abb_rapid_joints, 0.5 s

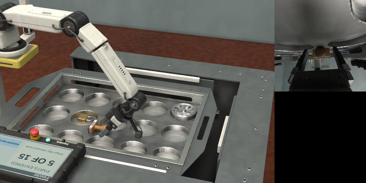R joints 10 80 61 -6 80 -6, 531 -93 19, -66 0 -75, 0 -100 0, 68. Camera 1084 -1403 1006, -27 82 -50, 95 30 -1
MoveAbsJ [9.7,80.4,60.9,-6.4,80.0,-6.3], vmax, fine, tool0;
g_MoveTo 67.7;

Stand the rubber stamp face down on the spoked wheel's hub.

g_MoveTo 24.4;
